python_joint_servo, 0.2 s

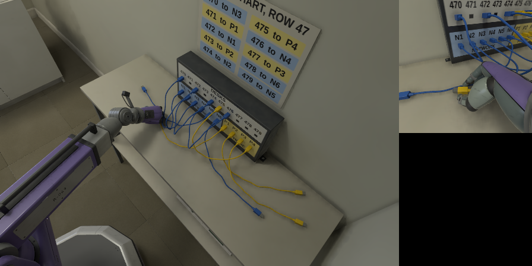R joints -33 81 53 -27 -33 89, 650 370 15, 27 58 -77, 90 -43 0, 6, tips 15 30 122, 16 65 122, 7 36 86, -9 31 78, -18 32 70. Torso joints 542. Base. Camera 419 -312 873, 33 46 -82, 85 -52 5
arm.servo_j([-0.582, 1.415, 0.053, -0.468, -0.577, 1.550])
arm.gripper.move(0.006)
arm.move_thumb(0.015, 0.030, 0.122)
arm.move_index(0.016, 0.065, 0.122)
arm.move_middle(0.007, 0.036, 0.086)
arm.move_ring(-0.009, 0.031, 0.078)
arm.move_little(-0.018, 0.032, 0.070)
torso.move(0.542)
base.move(0.000, 0.000, 0.000)

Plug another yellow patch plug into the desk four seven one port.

arm.servo_j([-0.582, 1.414, 0.053, -0.466, -0.578, 1.548])
arm.gripper.move(0.003)
arm.move_thumb(0.015, 0.031, 0.122)
arm.move_index(0.015, 0.069, 0.122)
arm.move_middle(0.007, 0.036, 0.087)
arm.move_ring(-0.008, 0.031, 0.078)
arm.move_little(-0.018, 0.033, 0.070)
